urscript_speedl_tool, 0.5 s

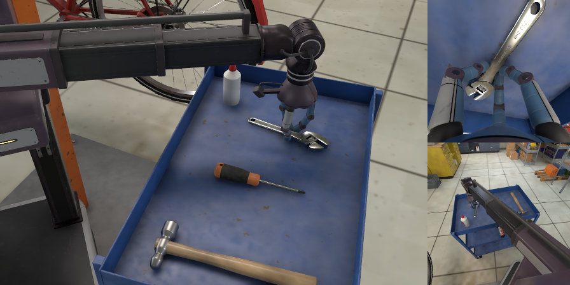R 201 771 881, 1 100 0, 47 -1 88, 15, tips 0 -29 147, 7 5 148, -7 5 148. Camera 1591, 1 68 73, 100 -1 0

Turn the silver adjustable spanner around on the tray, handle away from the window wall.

speedl(in_tool([-0.002, 0.000, -0.002, 0.00, 0.00, 0.00]), a=5)
rq_move(218)
set_thumb([0.000, 0.045, -0.025])
set_index([-0.047, -0.026, -0.049])
set_middle([0.046, -0.026, -0.047])
